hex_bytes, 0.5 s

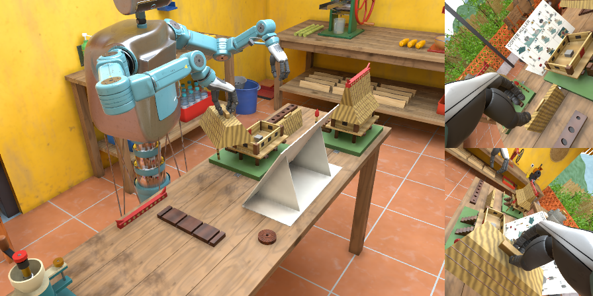R -23 586 1281, -1 100 0, 94 1 34, 8, tips 15 36 125, 24 59 125, 6 59 125. L 220 624 1709, 0 100 0, -58 0 81, 27, tips 16 -26 124, 24 -68 126, 6 -68 125. Base. Camera 1641, -2 50 87, 100 5 0

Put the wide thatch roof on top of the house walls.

9A2B8B830808801C91FFF800800800800800800800800800800800800800800800B6B800800800800800800800800800800800800
